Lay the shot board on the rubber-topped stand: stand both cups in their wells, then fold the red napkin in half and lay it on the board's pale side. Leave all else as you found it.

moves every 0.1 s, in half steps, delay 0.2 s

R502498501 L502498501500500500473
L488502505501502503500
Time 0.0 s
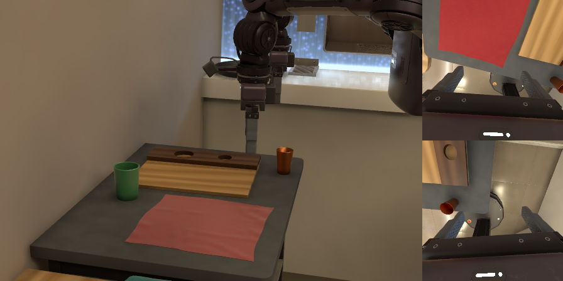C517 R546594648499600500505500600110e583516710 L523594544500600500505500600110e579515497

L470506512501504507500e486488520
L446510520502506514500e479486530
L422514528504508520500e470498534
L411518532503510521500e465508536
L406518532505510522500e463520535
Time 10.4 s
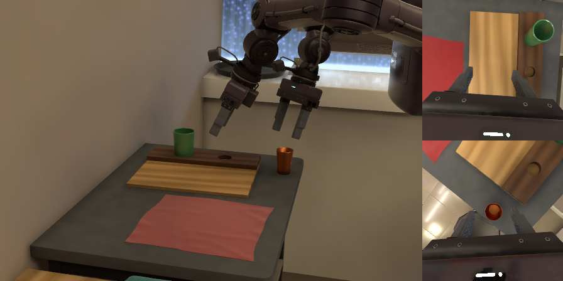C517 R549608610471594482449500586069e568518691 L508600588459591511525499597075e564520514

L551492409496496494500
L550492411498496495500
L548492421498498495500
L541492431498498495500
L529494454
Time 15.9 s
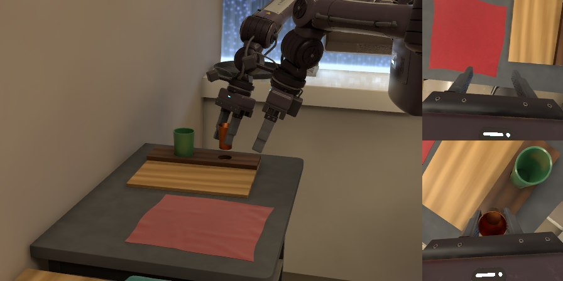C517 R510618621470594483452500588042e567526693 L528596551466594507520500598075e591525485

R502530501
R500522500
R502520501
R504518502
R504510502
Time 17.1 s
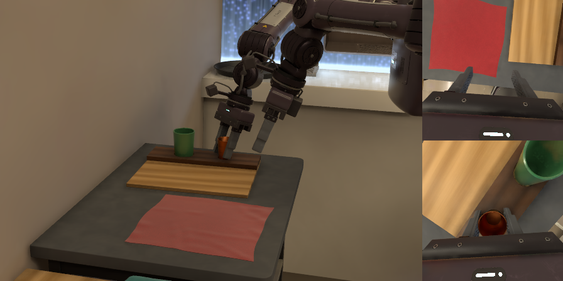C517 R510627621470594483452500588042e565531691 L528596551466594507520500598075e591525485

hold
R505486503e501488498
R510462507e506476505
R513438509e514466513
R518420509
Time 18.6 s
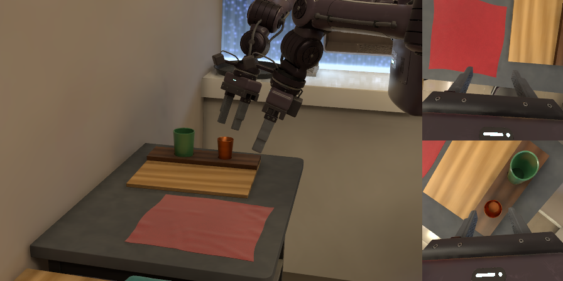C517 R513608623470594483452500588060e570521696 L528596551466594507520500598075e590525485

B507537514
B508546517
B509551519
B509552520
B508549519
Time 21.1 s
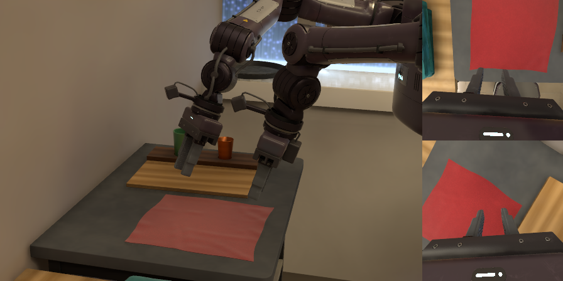C517 R485614551463592486465500594033e546526625 L523610514473596509532500595034e582525446

R454512466497518505500 L496526545499516497500
R473506482498510504500 L498514526501510498500
R489498495 L502504514
R502498501499502502500
hold
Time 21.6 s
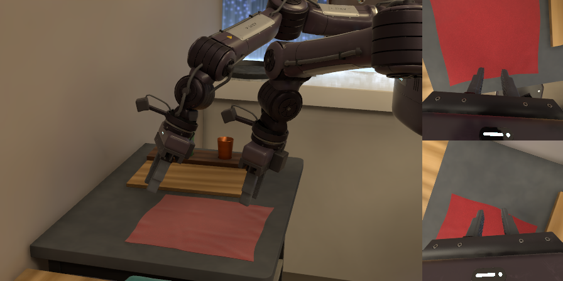C517 R471617541458590492481500598033e545534603 L522618527479597512547500588032e570527457

hold
hold
hold
L502500501
L503500499
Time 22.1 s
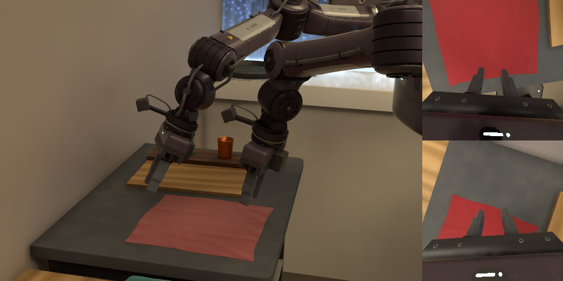C517 R471617541457590492482500598033e546535602 L521618527478597512547500588032e570527457

hold
L502498501
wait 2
R501520503 L503522504
R501546503 L503546504
R503558504 L503558504
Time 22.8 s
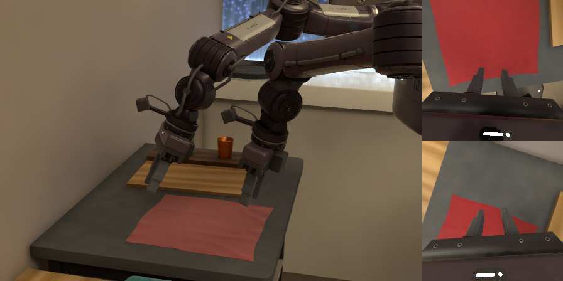C517 R471619541457590492482500598033e546536602 L521620527478597512547500588032e569528457

R500556504 L503556504e483526516
R502544505 L505542504
R505526504 L505526504499500502500
R505510503 L504512502
R503502504499500502467 L502504501500500500468
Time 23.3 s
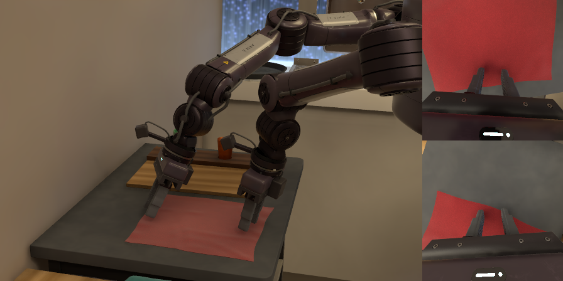C517 R470632541458590492482500598033e546544600 L522633527478597511547500588032e567534459

R503504504
hold
R503504504501500498500 L502504501
hold
hold
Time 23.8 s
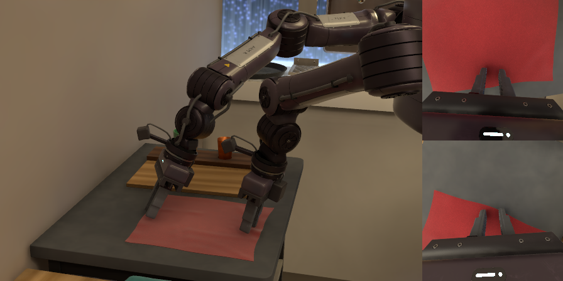C517 R470633542457590492482500598009e546544600 L522633528478597512547500588009e566534459

R504504497
hold
hold
L503504499
hold
R504502497 L503500499
R504498497 L503498499
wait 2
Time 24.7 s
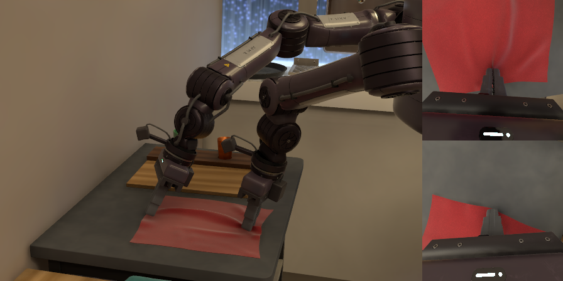C517 R470633542457590493482500598000e546544600 L522633528478597512547500588002e567534459

hold
hold
hold
R504490502500500500532
R504486502
R503496504
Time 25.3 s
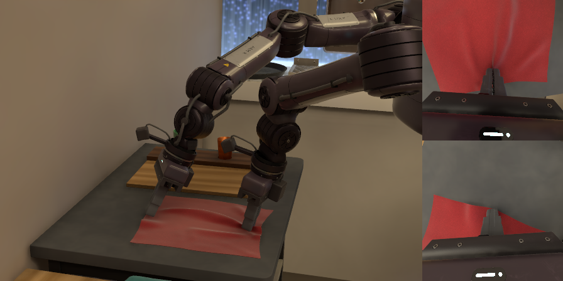C517 R470632541457590492482500598000e546543600 L522633527478597512547500589002e567534459

R503512504
R503512504
R504504502499500502487
R502506505
hold
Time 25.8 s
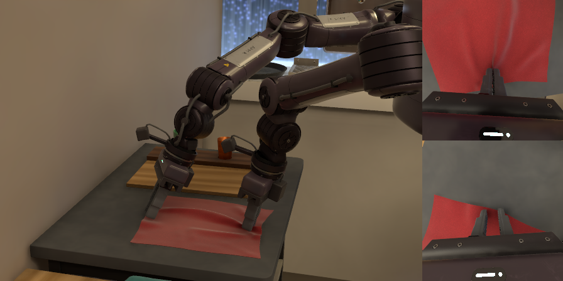C517 R471633540457590492482500598032e546544600 L522633527478597512547500589002e567534459

hold
hold
hold
hold
hold
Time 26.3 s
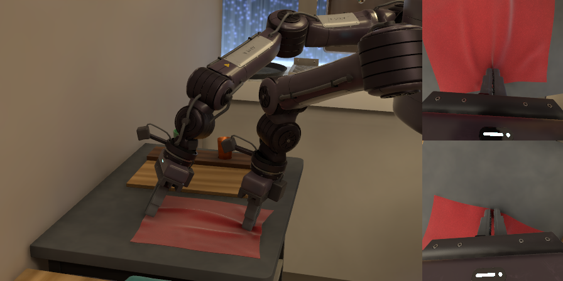C517 R470633541456590492482500598000e546544600 L522633528478597511547500588002e567534459

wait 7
R504502500
R504500500
R504498500
hold
hold
hold
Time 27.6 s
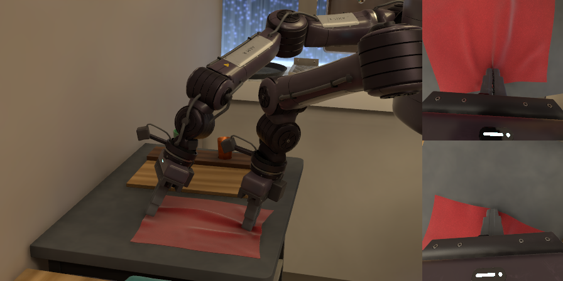C517 R470633541457590492482500598000e546544601 L522633527478597512547500588002e567534459

R504494502500500500532e503494490
R504488502
hold
R503500504
R502508505
R503512504
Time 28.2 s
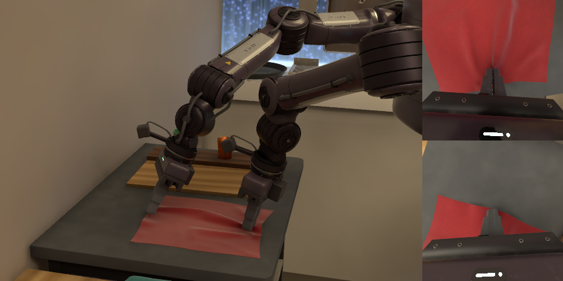C517 R471631541457590492482500598009e546542600 L522633527478597512547500589002e567534459

R504508502
R504506502500500500490
R504508502498500499490
R504508502499498497490
hold
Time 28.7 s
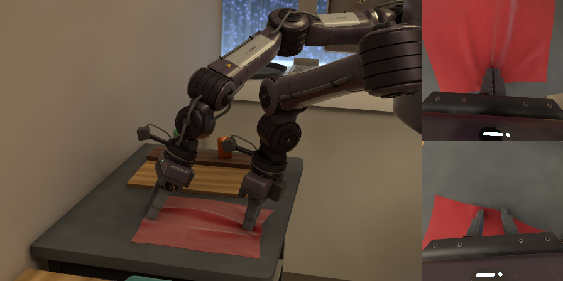C517 R470633541456590492482500598032e546543600 L522633527478597511547500589002e567534459

R504508502500500500500
R504508500498500499490
R504508500498500499490
R504508502500500500493
R504508502500500500493
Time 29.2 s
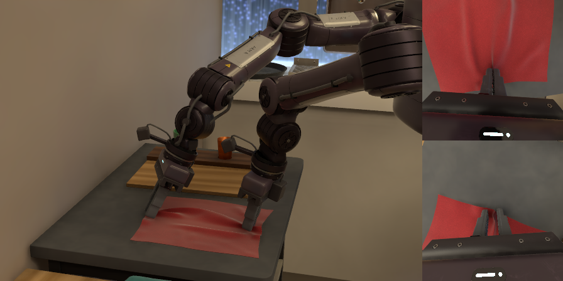C517 R470633541457590492481500598014e546543600 L522633527478597511547500589002e567534459

hold
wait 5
R504504502
R504500502
R504498500499500497495
hold
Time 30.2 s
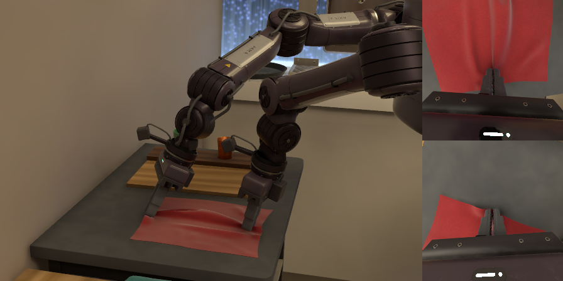C517 R470633541457590492482500598004e546543600 L522633527478597512547500588002e567534459

hold
hold
hold
hold
hold
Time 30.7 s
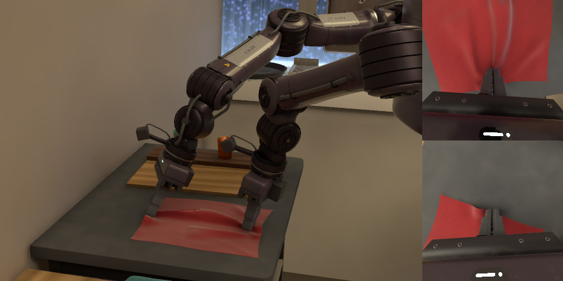C517 R470633541457590492482500598002e546543600 L522633527478597512547500588002e567534459

R503482504 L503482504
R502464505 L502464505
R501440507 L502442510
R502424510 L503424512e505462504
R501408512e502450510 L504408515e505454509
R500402518e505446512 L503404521e503454512
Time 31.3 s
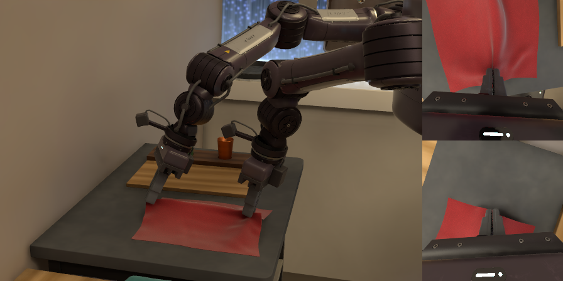C517 R470623541457590492482500598002e545539602 L522624528478597512547500589002e568531458

R497410534500500500500e504452524 L499412538e494458526
R495430551 L497428556501500498500e482468540
R490452575500498500500 L492452581505498498500e471480555
R487472591 L488472597507496499500e464490565
R487488599500496500500 L489488604510498498500e463498571
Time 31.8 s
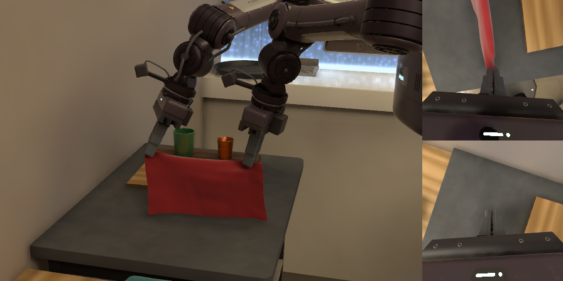C517 R469600553457590492481500598002e546523615 L521600541479597513546498589002e566518467

R489496599 L489494604512498499500
R489498599500498500500 L489496604512498499500
R489496599500498500500 L489498604510498498500
R489496599500496500500e518498560 L491496605510496498500
R491498600 L494496604512496499500
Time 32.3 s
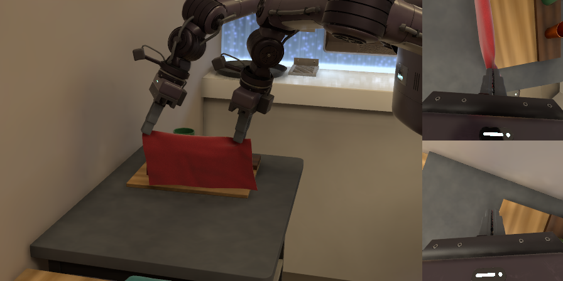C517 R464598580458590490479500598002e549522636 L517598570481596521544489589002e556519487

R498498599500498500500 L496498603512498499500e488514574
R504500597502498501500 L503500599512498499500e493512579
R510502589502498501500 L512502590510498498500e497514565
R516508577500496500500 L516506577510498498500e498520555
R513516551503498499500 L511516550509498500500e498522532
